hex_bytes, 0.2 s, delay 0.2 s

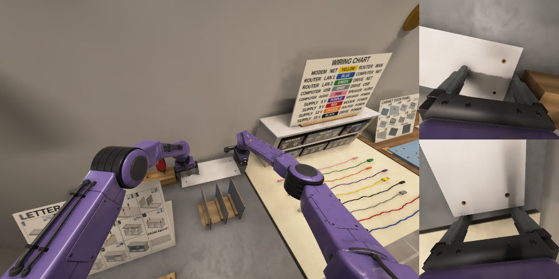R 179 689 537, 0 100 0, -25 0 97, 94. L -119 683 458, 10 99 2, -96 10 -25, 94. Base. Head -5 42. Camera 707, 0 67 74, 100 0 0

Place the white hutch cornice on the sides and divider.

8057F57CF8008008000007FD7F97D8800800800026800800800800800
